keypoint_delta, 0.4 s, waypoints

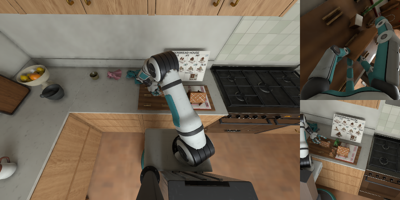R 89 777 551, 62 79 -1, -2 0 -100, 16, tips 0 -13 145, 91 -30 143, 10 14 145, -11 15 145, -29 -9 147. Camera 850, 0 86 51, 100 0 0

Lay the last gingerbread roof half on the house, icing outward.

R500500500500500484500500516t500520491i500500500m491487491r508489494l500500500
